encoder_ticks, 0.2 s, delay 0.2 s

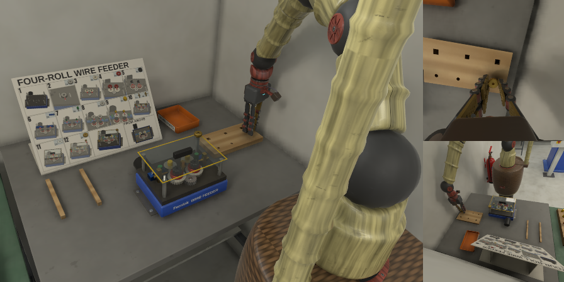R joints 21 40 31 68 0 41 -40, 665 -243 54, 0 0 -100, 33 -95 0, 23. Torso joints 281. Base. Camera -198 441 726, 71 -42 -57, -46 -88 8
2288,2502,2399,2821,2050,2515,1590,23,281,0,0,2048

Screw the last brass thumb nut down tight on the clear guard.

2249,2391,2423,2917,2050,2506,1453,13,281,0,0,2048
